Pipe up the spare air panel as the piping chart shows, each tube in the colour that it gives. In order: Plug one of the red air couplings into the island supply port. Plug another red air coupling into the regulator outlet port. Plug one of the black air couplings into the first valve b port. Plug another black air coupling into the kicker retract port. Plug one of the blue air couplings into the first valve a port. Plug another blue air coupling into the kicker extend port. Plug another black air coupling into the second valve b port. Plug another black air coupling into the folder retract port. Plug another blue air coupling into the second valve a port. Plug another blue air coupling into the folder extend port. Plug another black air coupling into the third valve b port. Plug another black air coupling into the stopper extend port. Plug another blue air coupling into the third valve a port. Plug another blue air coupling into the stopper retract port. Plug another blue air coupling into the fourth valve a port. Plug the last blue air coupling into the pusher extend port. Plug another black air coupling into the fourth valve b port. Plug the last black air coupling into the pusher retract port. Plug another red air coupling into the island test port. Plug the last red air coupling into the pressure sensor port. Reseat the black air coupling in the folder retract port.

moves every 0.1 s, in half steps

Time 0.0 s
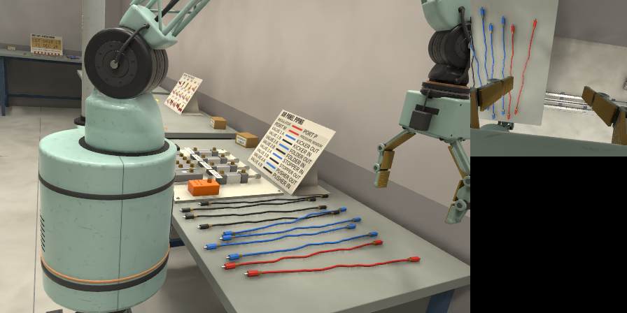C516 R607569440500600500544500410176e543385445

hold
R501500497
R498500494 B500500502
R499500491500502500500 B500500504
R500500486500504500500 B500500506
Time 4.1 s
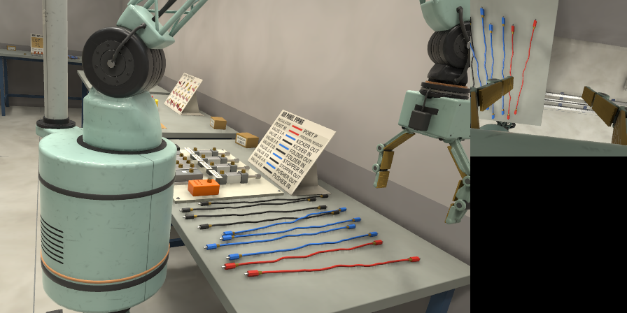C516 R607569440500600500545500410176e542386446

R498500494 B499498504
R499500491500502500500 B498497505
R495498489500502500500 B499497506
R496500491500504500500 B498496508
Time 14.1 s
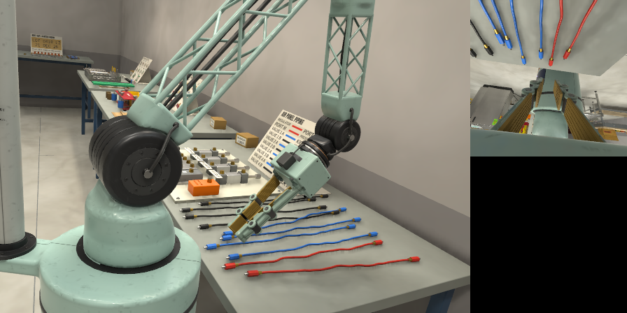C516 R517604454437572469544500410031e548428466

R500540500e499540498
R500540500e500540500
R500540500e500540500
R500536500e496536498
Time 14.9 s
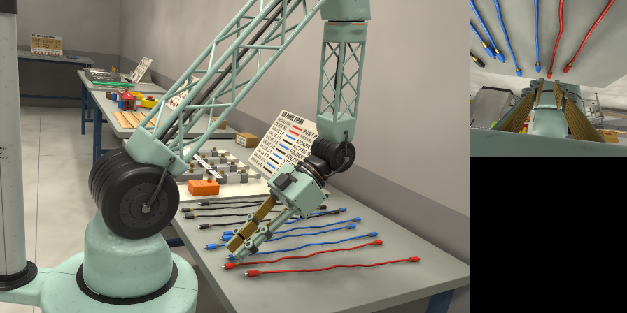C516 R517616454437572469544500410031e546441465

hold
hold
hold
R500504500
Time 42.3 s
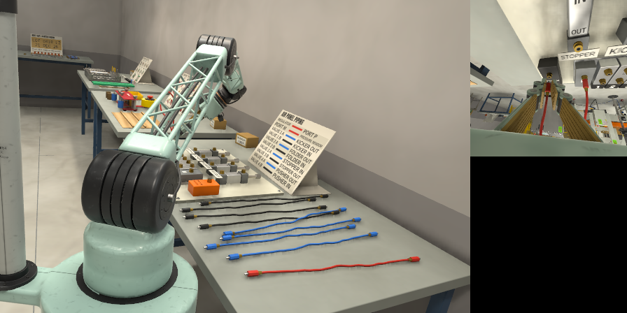C516 R445604667430571492511500401014e485507562

R497512499
R497512499
R498510501
R498512501
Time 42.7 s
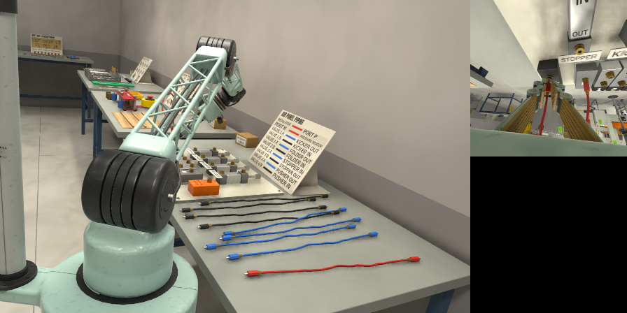C516 R444606667430571492511500401014e485509563

R500510500
R500510500
R500512500
R500514500
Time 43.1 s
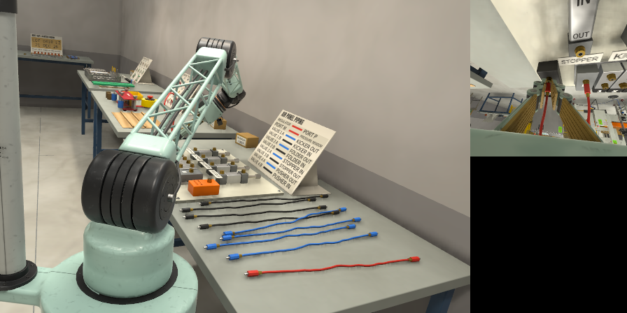C516 R444608666430571492511500401014e485510563

R500516500
R500520500
R500520500
hold
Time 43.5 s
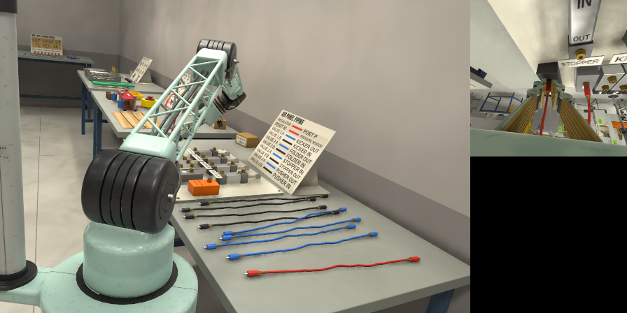C516 R444610666429570492511500401014e485511563

hold
hold
hold
hold
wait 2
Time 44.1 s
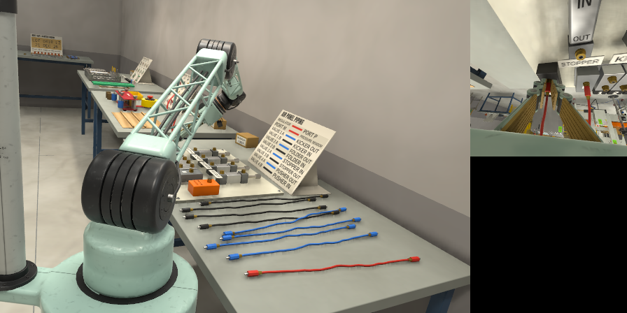C516 R444610666429570492511500401014e485511564

R500504500
R500498500
hold
hold
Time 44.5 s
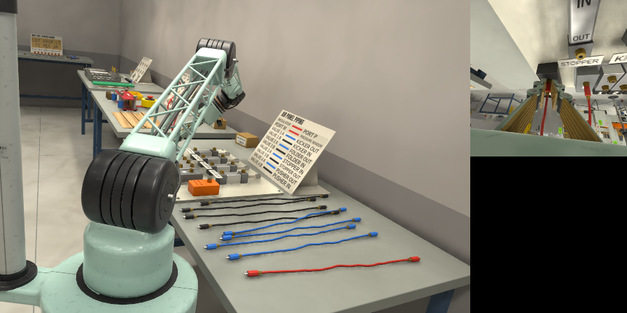C516 R444610666430571492511500401014e485510563

R501498502500500500511
hold
hold
hold
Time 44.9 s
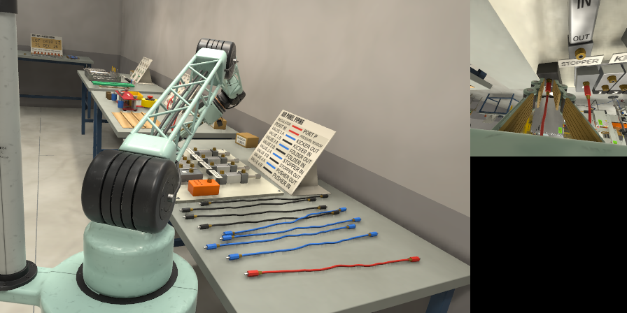C516 R444609667430571492511500401025e485510563

R507492500
R520476501
R538458499
R551446493
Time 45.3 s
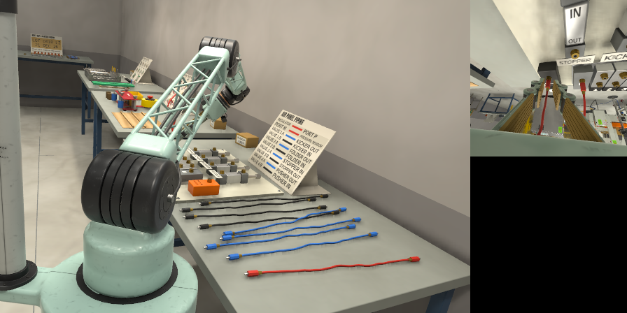C516 R450603667430571492511500401025e487509562

R558446469498496501500
R561458433496490501500
R558472407492486503500
R551482392491484501500
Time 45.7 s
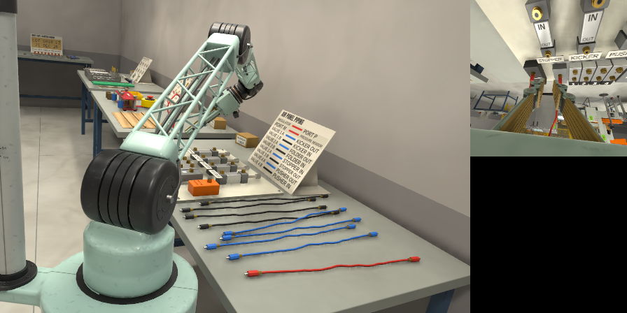C516 R463595651430570487517498401025e494497556

R547494385491482501500
R542494382491482501500
R541498384493482500500
R541498384494482499500
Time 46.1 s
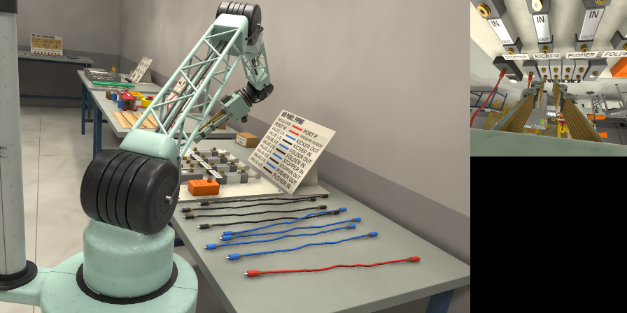C516 R472594625430568479526497404025e500482545

R541498384494482499500
R542498382496482498500
R540498383498484497500
R542498382498484497500
